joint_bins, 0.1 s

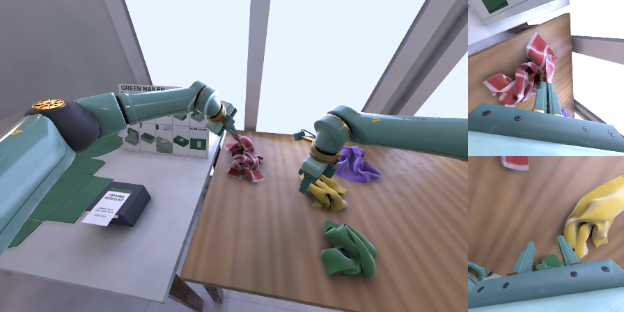R joints 113 36 -109 99 -110 91 -17, 527 -174 101, 0 0 -100, 77 -64 0, 46. L joints 105 24 -98 70 -108 57 -92, 717 89 152, 48 -34 -81, 66 -46 59, 2. Torso joints 236. Base. Head 8 42. Camera 194 11 496, 73 10 -67, 14 -99 0

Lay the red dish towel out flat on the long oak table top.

127 124 129 123 128 128 129 105 128 128 128 128 128 128 128 0 128 128 128 128 128 128
